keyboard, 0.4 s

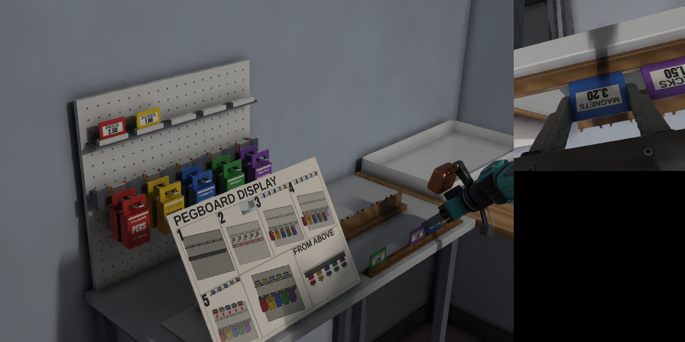R 453 809 1557, -49 71 51, -72 0 -69, 59. Camera 1672, 0 40 92, 100 0 0

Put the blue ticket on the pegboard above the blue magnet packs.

> a31 r70 s2 x7
